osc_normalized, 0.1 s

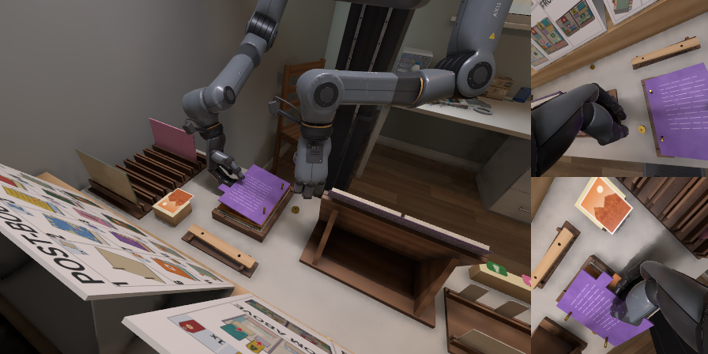R 485 -79 75, -15 88 -45, 12 -43 -89, 17, tips 16 30 123, 25 64 124, 6 62 124, -13 40 66. L 447 96 141, -39 -20 -90, -71 -55 43, 10, tips 17 -33 124, 25 -60 124, 6 -61 125, -14 -61 121. Base. Camera 861 274 513, -64 -43 -64, -61 79 8

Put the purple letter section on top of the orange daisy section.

[0.010, -0.044, 0.045, -0.021, -0.031, 0.033, 0.57, 0.000, 0.000, 0.000, 0.000, 0.000, 0.000, 0.000, 0.000, 0.000, 0.000, 0.000, 0.000, 0.000, 0.000, 0.000, 0.000, 0.000, 0.000, 0.78, 0.000, 0.000, 0.000, 0.000, 0.000, 0.000, 0.000, 0.000, 0.000, 0.000, 0.000, 0.000, 0.000, 0.000, 0.000]
